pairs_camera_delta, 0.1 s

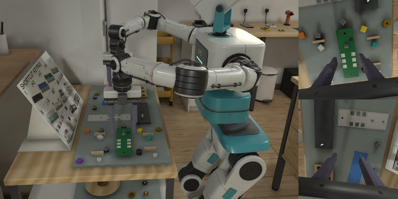R -142 -57 1423, -1 91 42, -100 0 -3, 68. L -95 111 1133, -1 91 42, 100 -3 8, 68. Base. Camera 653, 1 -91 -42

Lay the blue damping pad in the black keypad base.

R: position x=-27 y=-1 z=+50 rotation rx=+0.1 ry=+1.7 rz=+1.3 grip=-5 | L: position x=+0 y=+4 z=+2 rotation rx=+0.1 ry=-0.1 rz=+0.0
